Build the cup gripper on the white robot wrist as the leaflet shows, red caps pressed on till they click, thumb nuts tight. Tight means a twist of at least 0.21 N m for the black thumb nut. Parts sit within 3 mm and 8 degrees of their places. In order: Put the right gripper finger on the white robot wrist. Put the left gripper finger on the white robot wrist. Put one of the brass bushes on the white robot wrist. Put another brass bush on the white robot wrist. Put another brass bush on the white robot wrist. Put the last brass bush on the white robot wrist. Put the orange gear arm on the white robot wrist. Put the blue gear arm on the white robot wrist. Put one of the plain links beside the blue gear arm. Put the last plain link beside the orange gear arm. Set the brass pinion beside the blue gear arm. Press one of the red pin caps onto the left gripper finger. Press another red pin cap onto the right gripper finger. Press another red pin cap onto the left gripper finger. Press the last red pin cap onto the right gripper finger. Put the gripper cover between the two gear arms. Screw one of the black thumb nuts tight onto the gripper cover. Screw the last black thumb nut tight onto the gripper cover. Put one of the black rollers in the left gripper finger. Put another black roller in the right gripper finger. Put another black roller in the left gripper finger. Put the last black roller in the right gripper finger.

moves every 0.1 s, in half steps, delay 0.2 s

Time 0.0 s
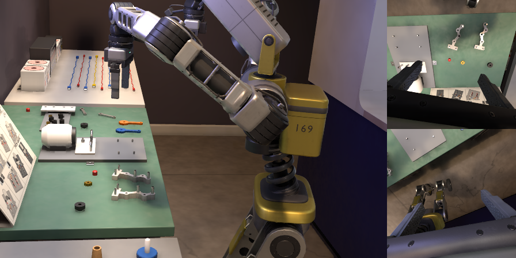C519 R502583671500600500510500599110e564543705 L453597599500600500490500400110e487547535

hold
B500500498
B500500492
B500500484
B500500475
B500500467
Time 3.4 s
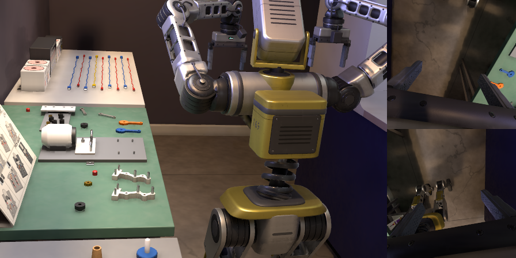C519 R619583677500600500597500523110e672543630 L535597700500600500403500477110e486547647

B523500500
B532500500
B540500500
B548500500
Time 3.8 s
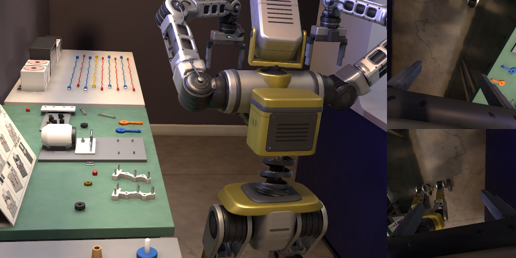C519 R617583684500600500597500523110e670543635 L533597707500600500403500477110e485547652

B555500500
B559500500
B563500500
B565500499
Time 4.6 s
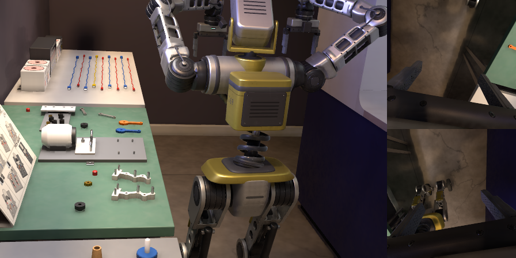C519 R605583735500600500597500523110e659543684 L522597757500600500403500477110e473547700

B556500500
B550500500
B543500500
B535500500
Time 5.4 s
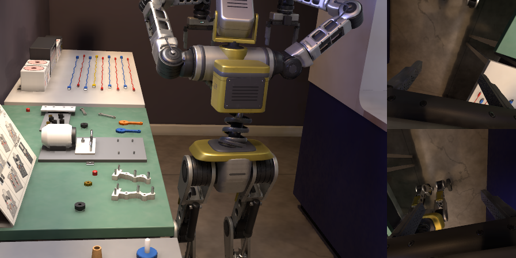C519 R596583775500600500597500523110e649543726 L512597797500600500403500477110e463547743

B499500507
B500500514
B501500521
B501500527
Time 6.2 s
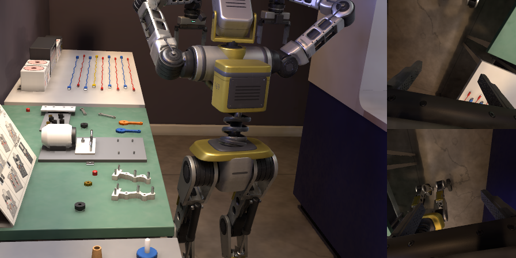C519 R586583781500600500594500533110e644543737 L501597794500600500406500467110e458547738

B501500554
B501500558
L498500498 B501500562
B501500567
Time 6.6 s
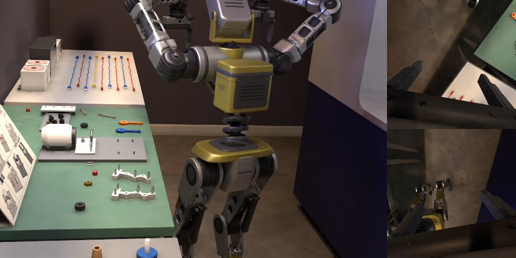C519 R571583787500600500588500548110e636543753 L484597787500600500412500452110e452547725

B501500571
B501500573
B501500576
B501500578
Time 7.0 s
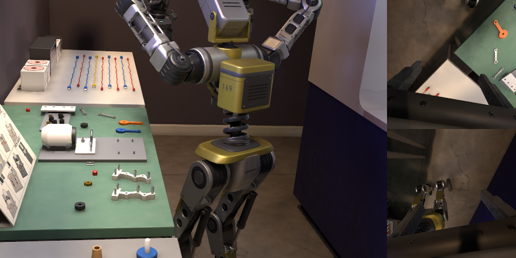C519 R550583791500600500576500565110e621543771 L465597773500600500424500435110e446547706

B501500580
B501500582
B501500583
B501501583
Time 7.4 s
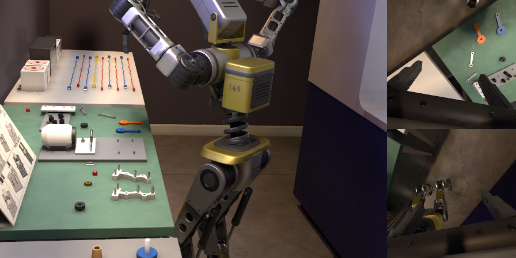C519 R525583791500600500558500582110e599542788 L447597752500600500442500418110e445547683

B501501582
B501500582
B501500581
R500500500 B501500579
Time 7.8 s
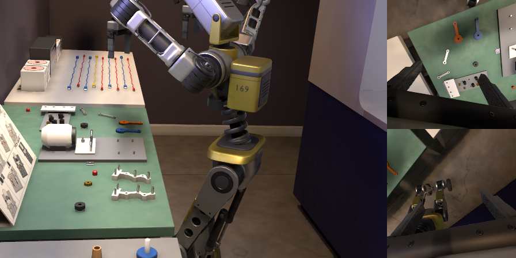C519 R499583783500600500535500594110e571542800 L434597726500600500465500406110e450547659

B501500577
B501500575
B501500573
B501500569
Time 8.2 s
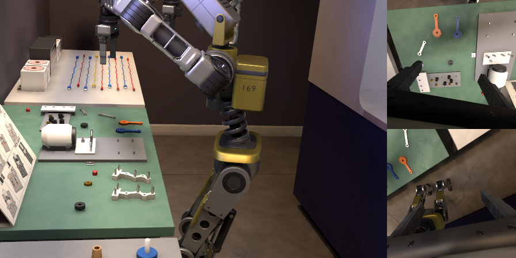C519 R477583770500600500511500599110e543542804 L428597699500600500489500401110e460547637

B501500565
B501500561
B501500557
B501500552
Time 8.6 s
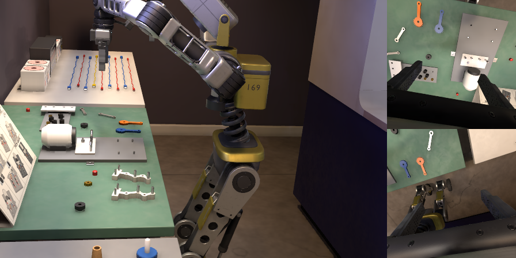C519 R462583756500600500490500599110e518542802 L429597675500600500510500401110e473547621

L500500502 B500500547
R502500502 B500500542
B501500536
B501500530
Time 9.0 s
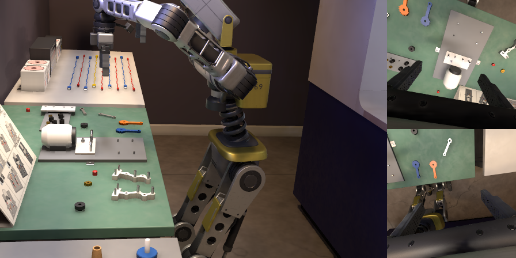C519 R452583742500600500474500597110e500542797 L432597658500600500526500403110e485547612

B500500524
B500500518
R502500502 L500500502 B500500512
hold
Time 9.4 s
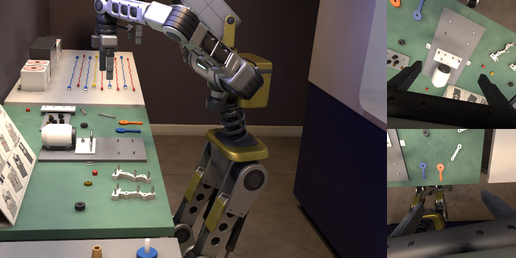C519 R448583735500600500466500594110e490543793 L435597649500600500534500406110e493547607

hold
hold
hold
hold
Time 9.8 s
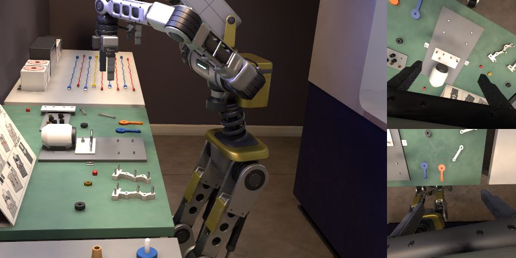C519 R448583734500600500465500594110e488543792 L436597648500600500536500407110e495547606

L509510481500504500460
L522520459500508500460
L534530437500514500460
L541538422500518500461
L549544411500520500500e553522422
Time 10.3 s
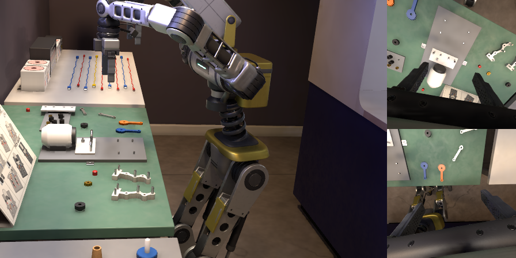C519 R448583734500600500465500594110e488543792 L438599643500600500533500406072e497548601

L552548406500520500500e563526422
L552548402500520498500e566532427
L552550402500522498500e567538433
L552552404498522500500
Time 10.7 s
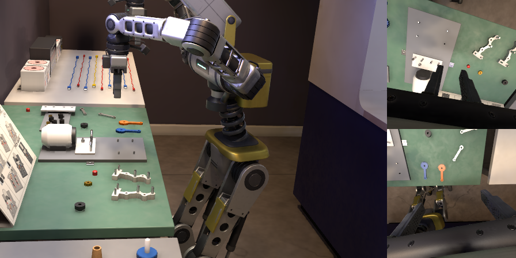C519 R448583734500600500465500594110e488543792 L449609624499600500518500402033e509553584

L549558409498520500500
L543574422500520498500
L534592437500522498500
L522600459500520500500e524542480
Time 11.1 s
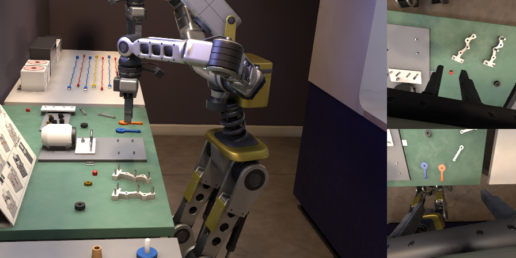C519 R448583734500600500465500594110e488543792 L460621603500600500502500400033e524563570

L513598476498518500500e506532489
L506582489498514500500e497526493
L503562496500508500500
L500532498
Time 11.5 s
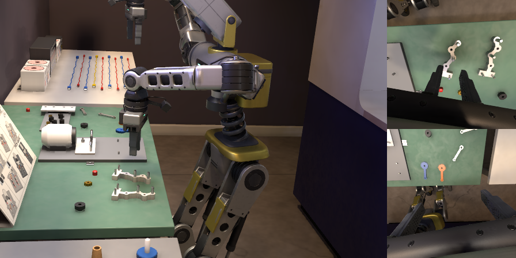C519 R448583734500600500465500594110e488543792 L466642593500600500486500401033e530573565

hold
L500498500500500502500
hold
L500500500500500500500
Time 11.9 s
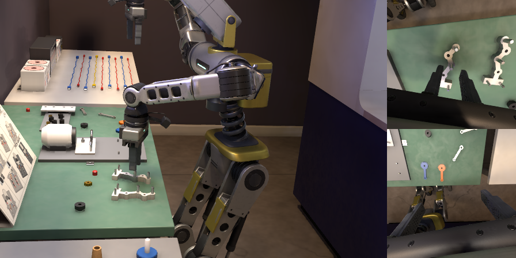C519 R448583734500600500465500594110e488543792 L466650592500600500483500402033e529576564

hold
L500508502
L499518504
L500532502
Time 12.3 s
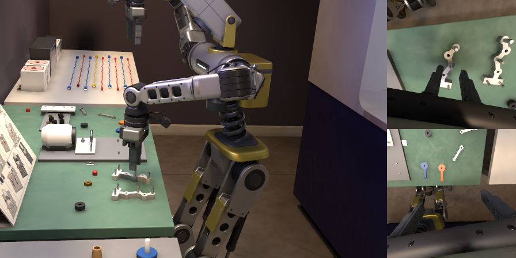C519 R448583734500600500465500594110e488543792 L466651592500600500482500402033e530576564

L498542500
L500542500e490528498
L500532500e499526496
L500516498
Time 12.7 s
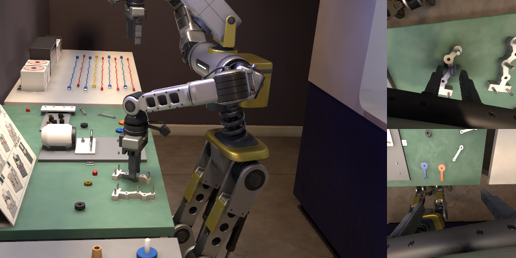C519 R448583734500600500465500594110e488543792 L466658593500600500482500402033e528578564

L500504500
hold
hold
L500500500500500500476
hold
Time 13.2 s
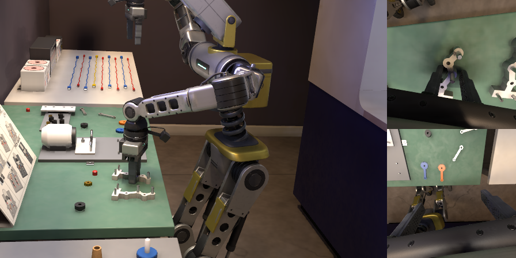C519 R448583734500600500465500594110e488543792 L466661593500600500482500402033e527582564

hold
hold
hold
hold
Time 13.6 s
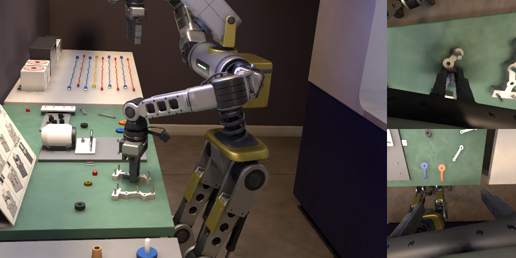C519 R448583734500600500465500594110e488543792 L466661593500600500482500402017e527582564

L500498500
L500488500
L500476502
L498464512500496500500
L493458527500492500500
L488462557500490500500
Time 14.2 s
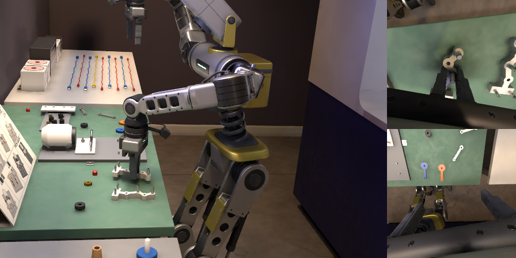C519 R448583734500600500465500594110e488543792 L466658593500600500483500401017e528581564

L482470586500488500500
L479482606500486500500e427474535
L475490613500486500500e416474546
L475496615500484500500e415482554
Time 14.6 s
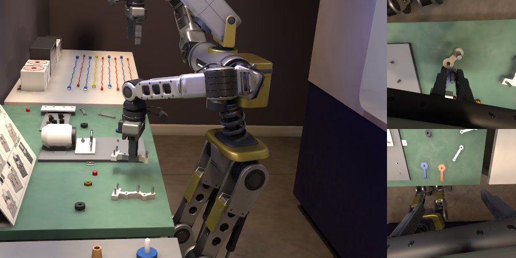C519 R448583734500600500465500594110e488543792 L463650608500600500492500400017e521577566

L475500617502484500500e416490562
L475500617502484500500e418494569
L477500616502484500500e423496578
L478504610502486500500
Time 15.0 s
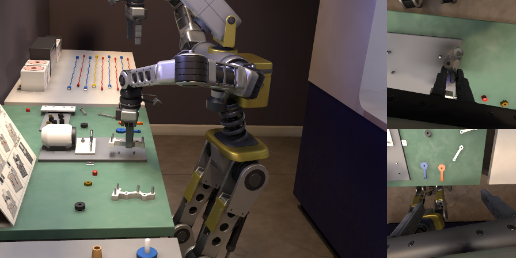C519 R448583734500600500465500594110e488543792 L457649634500600500503500400017e502572579

L480508600502488500500
L484518574500490500500
L489524549500494502500
L494518521
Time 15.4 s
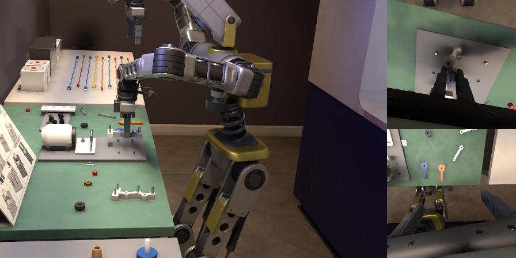C519 R448583734500600500465500594110e488543792 L452651657501600500514500401017e487573596

L499506504
hold
hold
hold
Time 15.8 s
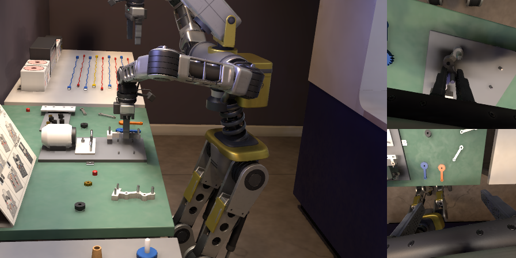C519 R448583734500600500465500594110e488543792 L451654662500600500516500401017e483575601

hold
L500506500
L500512500
L500514500
L500514500
L500514500
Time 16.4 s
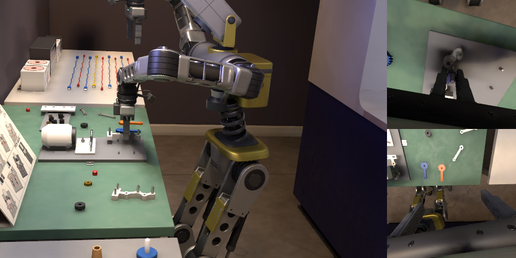C519 R448583734500600500465500594110e488543792 L451655662500600500516500401017e482576601

L498512500
L498506500
hold
L498500500
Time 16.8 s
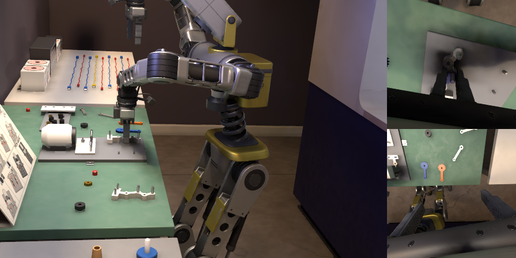C519 R448583734500600500465500594110e488543792 L451658662500600500515500401017e482577602

hold
L498500500500500500515
hold
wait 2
L500498500
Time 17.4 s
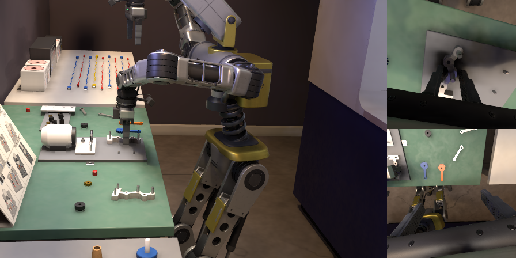C519 R448583734500600500465500594110e488543792 L451658662500600500515500401032e482577602

L500484500
L500468498500496500500
L503460492500484500500
L505460483500468500500e517468485
L507464463500454500500e525468472
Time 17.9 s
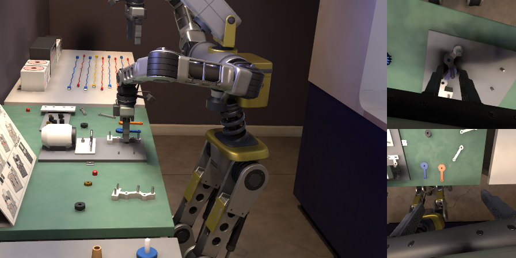C519 R448583734500600500465500594110e488543792 L451655661500600500517500401032e483575601

L510470443500444500500e536474456
L514478431500438500500e544480447
L515486428500436500500e546484449
L514492425500436498500e547488452
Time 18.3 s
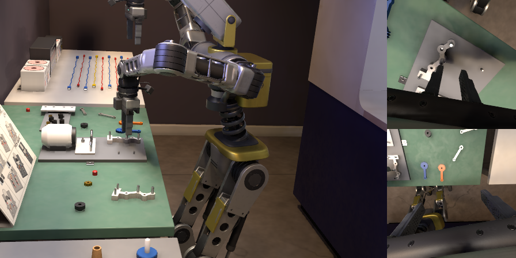C519 R448583734500600500465500594110e488543792 L453647653500600500548500412032e488569595

L514496425500436498500e549492452
L516500424500436500500e549498456
L516500424498436500500e550496458
L516500426500436500500e551498463
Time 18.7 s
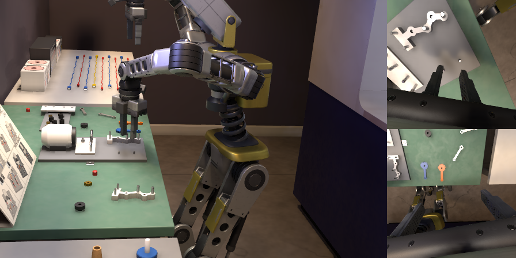C519 R448583734500600500465500594110e488543792 L456644637500600501584500446032e499566584

L516500426500436500500
L516500424498436500500
L514500423498438500500
L514500425500438500500
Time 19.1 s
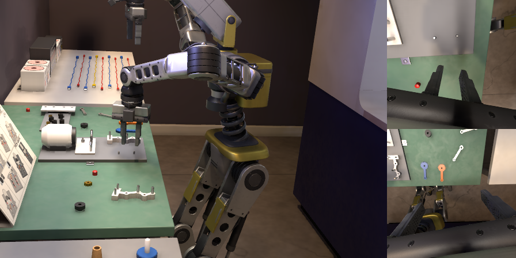C519 R448583734500600500465500594110e488543792 L460645620500600501600500493032e511566574

L514500425500436500500e552522471
L516500424500436500500
L516502424500436498500
L514500425498436500500e544522482
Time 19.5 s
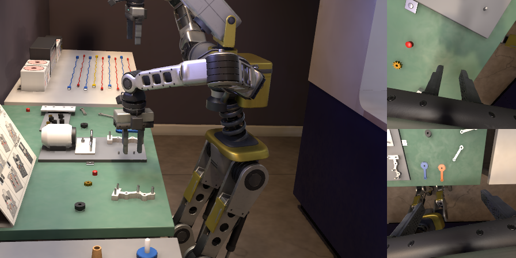C519 R448583734500600500465500594110e488543792 L463644603500600500591500541032e523569568

L516500426498436500500e546528482
L516502424500438500500
L516504426500438500500
L512508431498440500500
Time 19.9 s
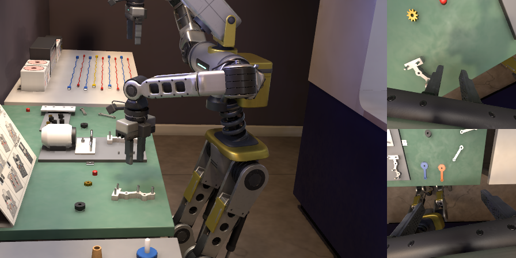C519 R448583734500600500465500594110e488543792 L467645586500600500560500580032e534575563

L511514437498446500500
L511524453500460500500
L505528472500476500500e505518497
L502518486498488500500e500514498
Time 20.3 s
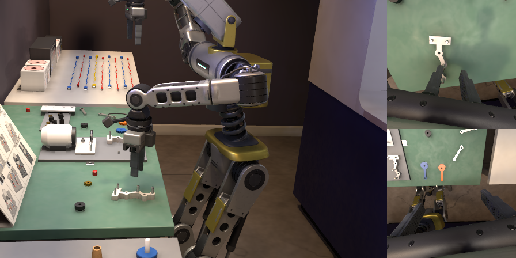C519 R448583734500600500465500594110e488543792 L470646571500600500518500598032e540578562

hold
hold
hold
hold
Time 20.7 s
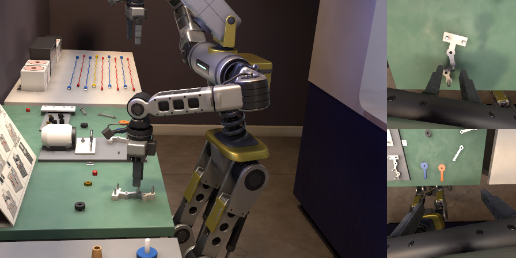C519 R448583734500600500465500594110e488543792 L471650567500600500506500600032e541581561

L499508504
L499518506
L500534502
L500544500
L500540500
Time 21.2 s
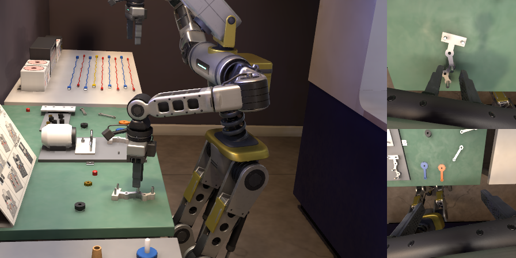C519 R448583734500600500465500594110e488543792 L471652567500600500506500600032e541581561

L500532500
L500518500
hold
hold
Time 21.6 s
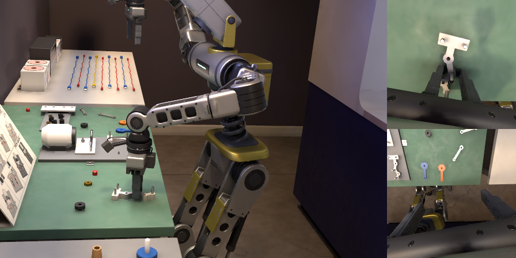C519 R448583734500600500465500594110e488543792 L471661567500600500506500600032e539584561

L500500500502502500476
hold
hold
hold
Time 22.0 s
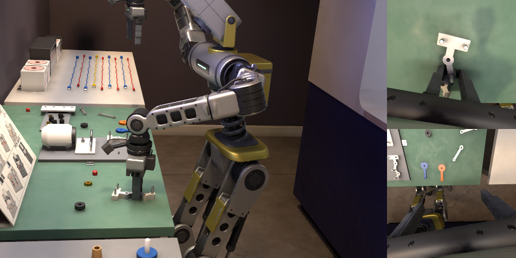C519 R448583734500600500465500594110e488543792 L471661567500600500507500600018e539584561

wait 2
L500498500
L500488500
L500476502
L498464514500496500500
L492458531500494500500
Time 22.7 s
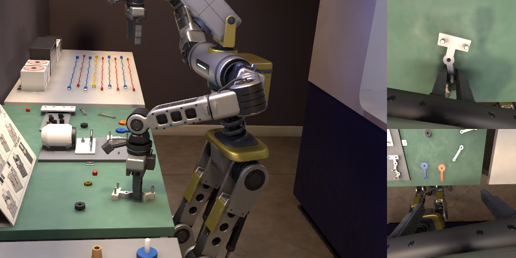C519 R448583734500600500465500594110e488543792 L471660567500600500507500600017e539584561

L487464563500494498500
L479474592500492498500e460476509
L476484609500490500500e445474514
L475492617500490500500e436478519
